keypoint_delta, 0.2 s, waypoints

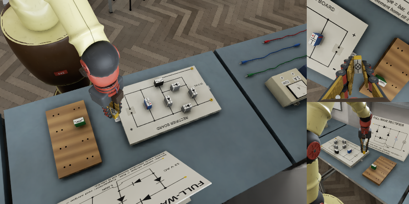R -89 620 282, -1 100 0, -55 -1 -84, 19. Camera 743, 8 88 46, 100 -9 0

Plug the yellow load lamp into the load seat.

R530503521494500484507501523
